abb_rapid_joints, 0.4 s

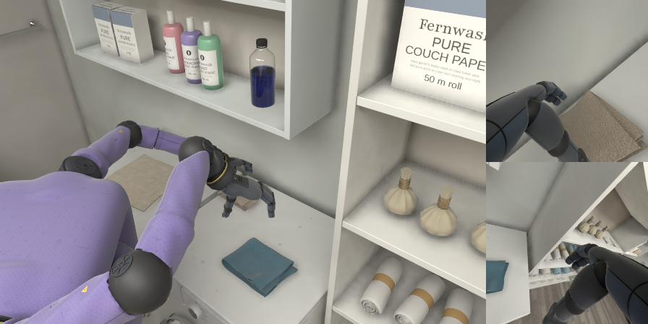R joints 121 0 -90 79 -99 89 -101, 490 73 440, 0 0 -100, 100 0 0, 83, tips 17 -11 104, 26 92 107, 7 92 107. L joints 55 80 -76 80 41 -41 75, 472 656 97, 10 6 -99, -70 -70 -12, 83, tips 17 17 101, 26 -98 104, 7 -98 104. Torso joints 428. Camera 478 -628 1062, 1 82 -57, 100 -4 -5
T_ROB_R: MoveAbsJ [121.1,-0.4,-89.7,78.6,-98.9,88.6,-100.9], vmax, fine, tool0;
T_ROB_R: g_MoveTo 82.6;
T_ROB_R: Set_thumb [16.7,-10.8,104.2];
T_ROB_R: Set_index [26.3,91.8,106.6];
T_ROB_R: Set_middle [7.2,91.8,106.6];
T_ROB_L: MoveAbsJ [54.8,79.8,-76.3,79.9,40.8,-40.5,75.4], vmax, fine, tool0;
T_ROB_L: g_MoveTo 82.6;
T_ROB_L: Set_thumb [16.6,17.4,101.1];
T_ROB_L: Set_index [26.3,-97.6,103.6];
T_ROB_L: Set_middle [7.2,-97.6,103.6];
Set_torso [427.5];

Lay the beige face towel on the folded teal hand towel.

T_ROB_R: MoveAbsJ [121.1,-0.4,-89.7,78.6,-98.9,88.5,-100.9], vmax, fine, tool0;
T_ROB_L: MoveAbsJ [51.5,76.8,-76.9,76.2,37.3,-37.3,79.2], vmax, fine, tool0;
T_ROB_L: Set_thumb [16.6,17.6,101.0];
T_ROB_L: Set_index [26.3,-97.8,103.5];
T_ROB_L: Set_middle [7.2,-97.8,103.5];
